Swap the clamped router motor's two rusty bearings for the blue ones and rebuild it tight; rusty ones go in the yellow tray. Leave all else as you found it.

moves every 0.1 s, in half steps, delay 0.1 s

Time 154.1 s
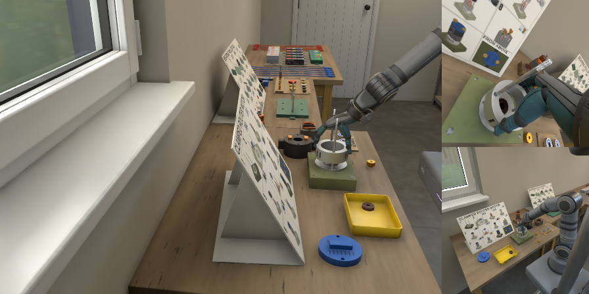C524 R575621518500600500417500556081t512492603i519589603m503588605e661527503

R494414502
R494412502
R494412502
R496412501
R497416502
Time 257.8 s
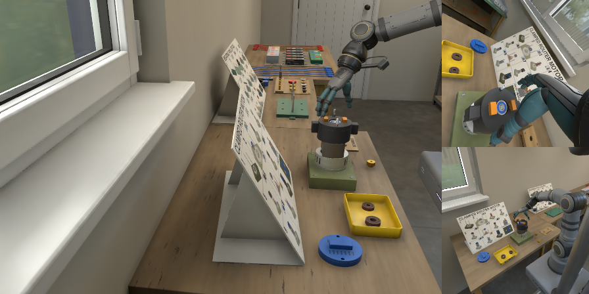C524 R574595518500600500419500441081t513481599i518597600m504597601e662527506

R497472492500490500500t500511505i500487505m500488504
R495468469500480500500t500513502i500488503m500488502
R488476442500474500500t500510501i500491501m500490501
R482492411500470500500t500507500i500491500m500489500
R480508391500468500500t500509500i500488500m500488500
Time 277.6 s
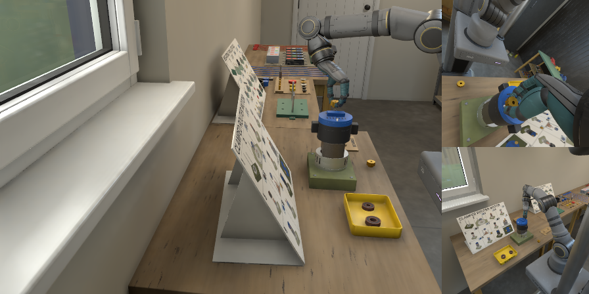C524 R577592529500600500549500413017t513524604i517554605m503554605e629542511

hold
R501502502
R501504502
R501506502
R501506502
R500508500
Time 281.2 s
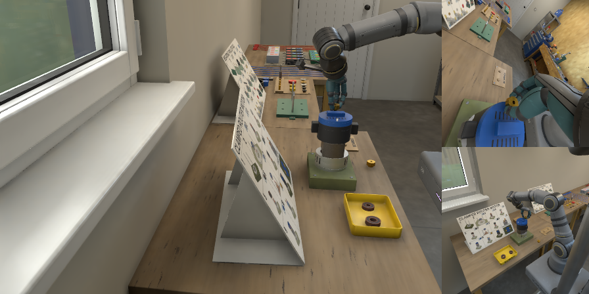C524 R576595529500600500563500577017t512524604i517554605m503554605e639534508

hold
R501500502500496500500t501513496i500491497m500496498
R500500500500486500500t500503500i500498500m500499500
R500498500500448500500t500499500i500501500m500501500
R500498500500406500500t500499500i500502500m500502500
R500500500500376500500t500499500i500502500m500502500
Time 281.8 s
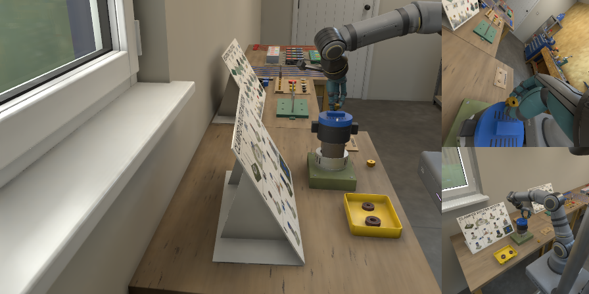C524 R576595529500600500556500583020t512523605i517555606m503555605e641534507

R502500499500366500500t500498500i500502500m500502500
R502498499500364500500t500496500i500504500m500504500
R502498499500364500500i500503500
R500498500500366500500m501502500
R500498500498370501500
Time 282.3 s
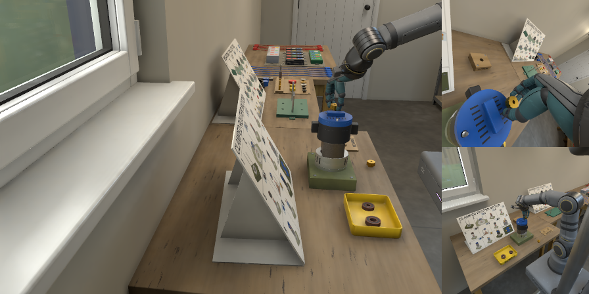C524 R576595528501600500464501593028t512519605i517560605m503559605e664527502

R498498501500378503500
R498496501501386504500
R498498504502390503500
R500498503501392502500
R498500504500390500500
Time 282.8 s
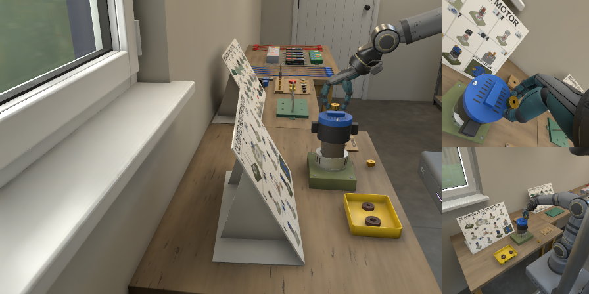C524 R577595528501600499407501536029t512518605i517560605m504560605e675527502

R498500501500382500500
R497498502500372503500
R497496502500366503500
R497498502498362504500
R498500501498362501500
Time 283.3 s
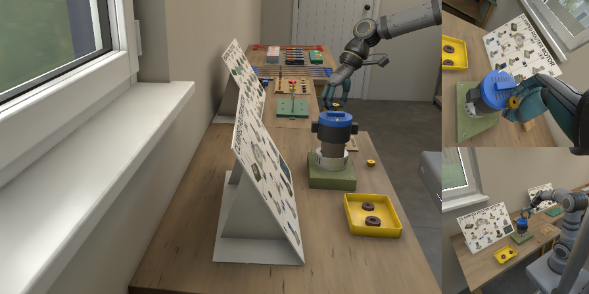C524 R577595528501600501417501444029t512518605i517560605m504560605e661527507

R501500502498360501500
R501500502499360498500e387556518
R501500502499362498500
R500500500499396498500
R501500502497442500500
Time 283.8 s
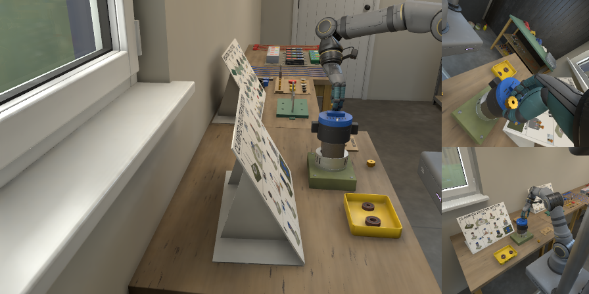C524 R577594528500600501507501400029t512518605i517560605m504560605e635537510

R501500502
hold
hold
Rt501502500i500498500m500499500
R500498500500502500500t501506500i500494500m500495500
R500498500500504500500
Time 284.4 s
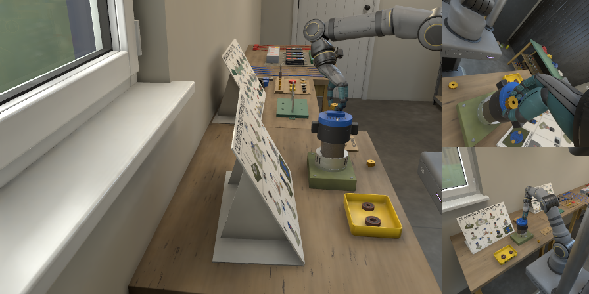C524 R577595529500600500532500405029t512518605i517560605m504560605e631540511

R500500500500506500500t500505500i500494500m500495500
R500500500500508500500t499500500i500499500m500495500
R500500500500518500500m500495500
R500500500500556500500t501506498i500495498m500499499
R498500501500598500500t502515496i500490497m500498498
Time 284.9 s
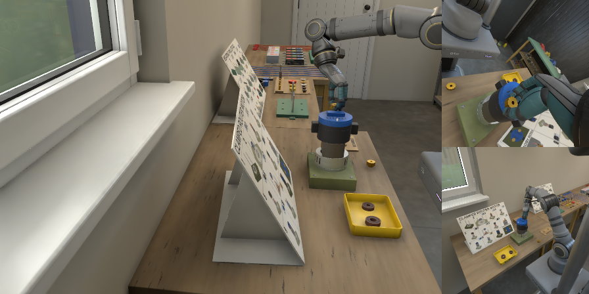C524 R577594528500600500527500404021t512521605i518555606m504553606e632539511

R501498502500628500500t502517495i500489497m500497498
R500498500500638500500t502517495i499489497m500495498
R500498500500642500500t503516496
R500498500500642500500t504518495i499487496
R500500500500640500500t504520494i499486495m500494498
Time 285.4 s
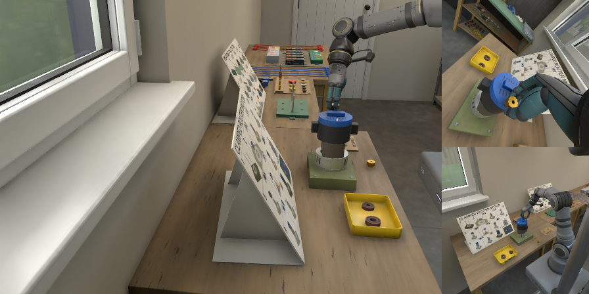C524 R577595528500600501443501418018t511523604i518554606m503554605e651530508

R500500500500636500500t505520493i499485495
R500498500500628503500
R499498498502616503500
R497498500502608503500
R497498500501606502500
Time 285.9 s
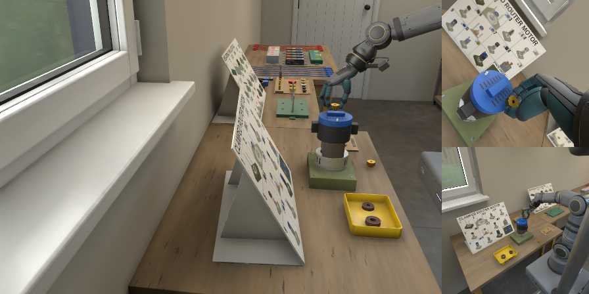C524 R577595528501600499400501503017t512525604i518555606m503554605e674527505

R497498500500606500500
R497500500502612499500
R496500501502624499500
R496500501503636500500
R497498502503642500500
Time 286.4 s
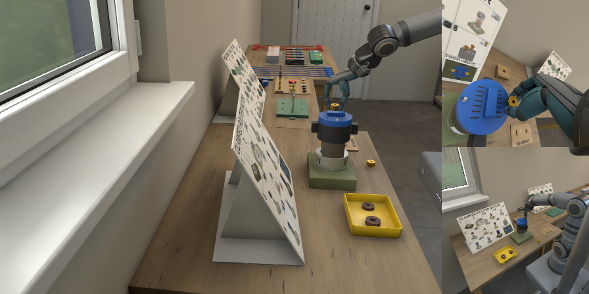C524 R577595528501600498434502575017t512525604i517555606m503554605e670527501

R497498502503644498500
R497498502503644498500
R497500502500644497500
R498500504502644499500
R500500503500618497500
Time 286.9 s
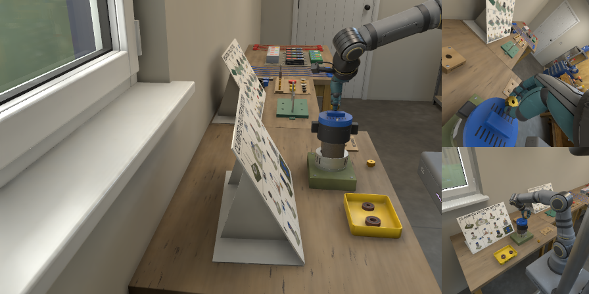C524 R576595528499600499534501594018t512524604i517555606m503554605e647531506

R500498503500572497500
hold
hold
hold
Rt504516495i500486495
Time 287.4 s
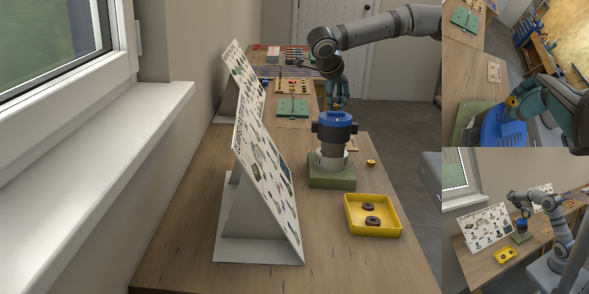C524 R576595528499600500577500564018t512524604i517555606m503554605e636537508

Rt502508498i500493498m500497499
R498500501500496500500t500501500i499500500m500500501
R498500501500468500500t500499500i499501500m500501500
R498500501500422500500t500499500i500502500m500502500
R498500501500384500500t500498500i500502500m500502500
R500498500500364500500t500498500i500502500m500503500
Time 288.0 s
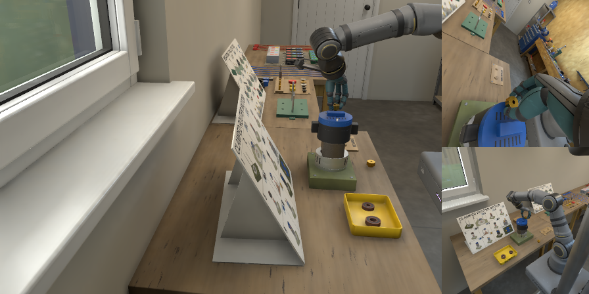C524 R576595529499600500564500577022t512522604i517557606m503555606e639535508

R500498497502358499500t500496500i500504500m500505500
R502498499502356499500t501497500m501504499
R500498497500358500500i500502499
R502498499500360500500
R500498500501366502500
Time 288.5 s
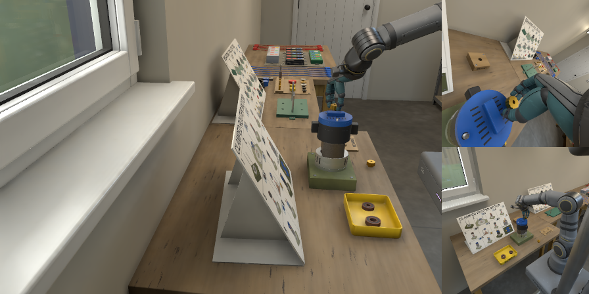C524 R576595528501600500466501594030t513518604i517561606m503560605e663527502

R500498503500378503500
R498498504500390503500
R498498504500396503500
R498498504501396502500i500499500
R498498501501396502500
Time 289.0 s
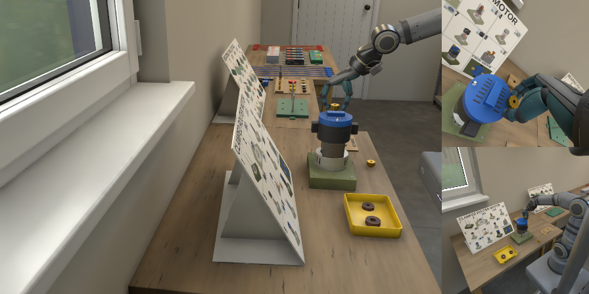C524 R577595528501600499405501532030t513518604i517561605m504561605e675527502

R498500501500386500500
R498498501501376502500
R497498502500364503500
R497496502500358503500
R497498502498356501500
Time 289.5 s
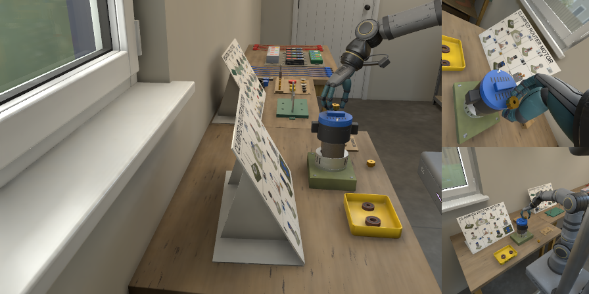C524 R577595528501600501415502448030t513518604i517560605m504561605e663527507

R498500501498356501500
R501502502497356500500
R501502502497358500500e394558518
R501500502497390500500
R500500500499436498500
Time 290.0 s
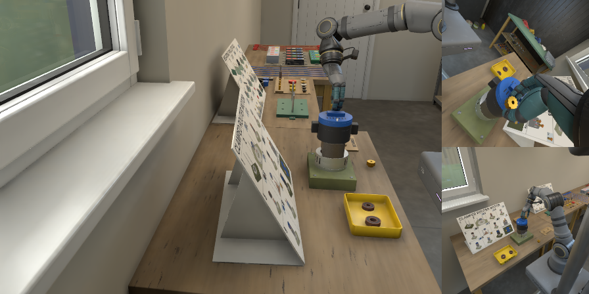C524 R577595528500600501505501400030t513518604i517560605m504561605e636537510

Rm500500501
hold
hold
R501500502500502500500t500501500m500499500
R501500502500504500500t500505500i500496500m500495500
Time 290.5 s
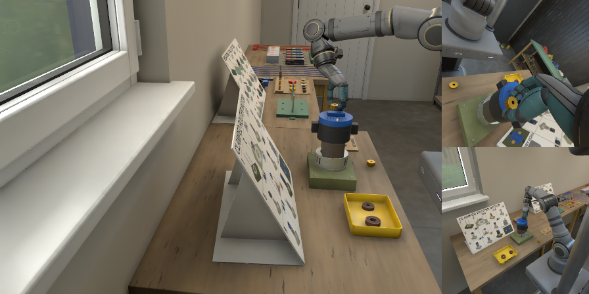C524 R577595528500600500533500405029t513518604i517560605m504560605e631540511

R501500502500506500500m500495500
R500498500500506500500t500505500i500496500m500495500
R500498500500508500500t500499500i500496500m500495500
R500500500500518500500t500499500i500496500m500494500
R500500500500556500500t500504499i500499500m500499499
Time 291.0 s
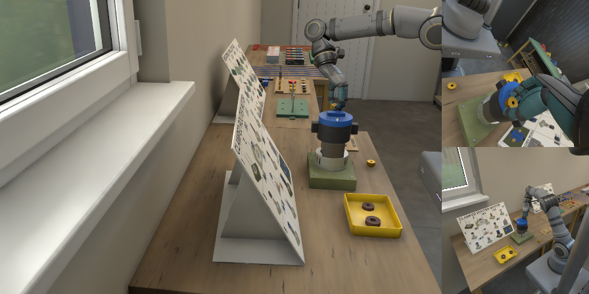C524 R577595528500600500528500404021t513521605i517555605m504554606e631540511

R498500501500598500500t501513497i500495498m500497498
R501498502500628500500t502520494i500491497m500495497
R500498500500638500500t503521493i500489496m500493497
R500498497498642501500i499488496m500492497
R499498498498642501500
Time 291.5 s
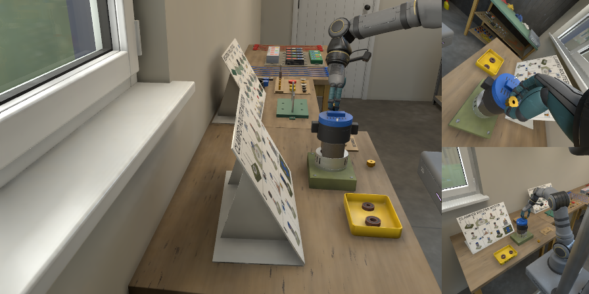C524 R577595528501600501452501412017t512524604i518554605m503554605e645532508

R500498500500640500500
R499498498500636500500
R497498500501626502500
R497498500502616503500
R497498500502608503500
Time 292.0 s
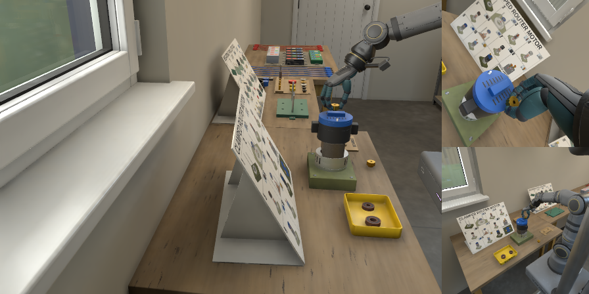C524 R577595528502600499400501494017t512525604i518554605m503554605e671527507

R498498501501606502500
R498498501501606502500
R498498501502612499500
R497498502502624499500
R498498504502636499500
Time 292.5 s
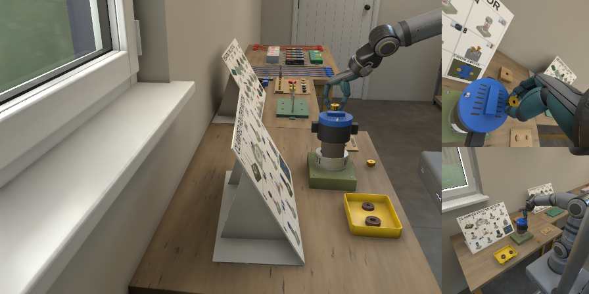C524 R576595528500600499427501568017t512525604i518555605m502554606e673527501

R498498504503642500500
R498498504504644499500
R500498503503644498500
R500498503502644499500
R501500504502644499500
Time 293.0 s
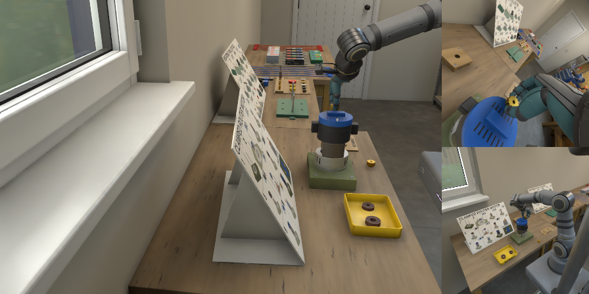C524 R576595528500600499524501597017t513525604i518555605m503554606e652529505

R501498502502618499500
R501498502500572497500
Rt503518494m501491496
Rt502512497i499491497m501493497
hold
